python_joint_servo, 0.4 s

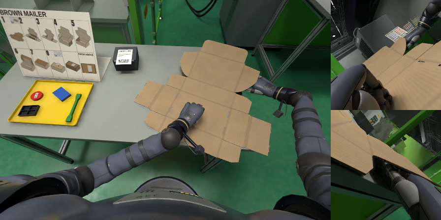R joints 28 34 -3 50 101 -63 -100, 630 -378 777, 47 28 -84, 47 73 50, 27, tips 56 103 75, 26 141 100, 4 150 106, -17 145 97, -40 123 85. L joints 13 11 -61 105 -29 -39 48, 453 -125 810, 49 -34 -80, -66 45 -60, 0, tips 21 -44 80, 17 -51 125, 6 -44 74, -10 -40 66, -22 -39 60. Torso joints 678. Camera 116 4 1374, 53 3 -85, 6 -100 0
right.servo_j([0.492, 0.595, -0.056, 0.877, 1.762, -1.107, -1.751])
right.gripper.move(0.027)
right.move_thumb(0.056, 0.103, 0.075)
right.move_index(0.026, 0.141, 0.100)
right.move_middle(0.004, 0.150, 0.106)
right.move_ring(-0.017, 0.145, 0.097)
right.move_little(-0.040, 0.123, 0.085)
left.servo_j([0.228, 0.198, -1.057, 1.831, -0.515, -0.686, 0.842])
left.gripper.move(0.000)
left.move_thumb(0.021, -0.044, 0.080)
left.move_index(0.017, -0.051, 0.125)
left.move_middle(0.006, -0.044, 0.074)
left.move_ring(-0.010, -0.040, 0.066)
left.move_little(-0.022, -0.039, 0.060)
torso.move(0.678)

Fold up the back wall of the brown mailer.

right.servo_j([0.507, 0.587, -0.071, 0.888, 1.745, -1.095, -1.729])
right.gripper.move(0.026)
right.move_thumb(0.055, 0.104, 0.074)
right.move_index(0.027, 0.145, 0.093)
right.move_ring(-0.018, 0.145, 0.097)
left.servo_j([0.226, 0.194, -1.058, 1.803, -0.515, -0.680, 0.847])
left.move_thumb(0.022, -0.044, 0.080)
left.move_index(0.017, -0.052, 0.125)
left.move_middle(0.006, -0.044, 0.075)
left.move_little(-0.022, -0.039, 0.061)
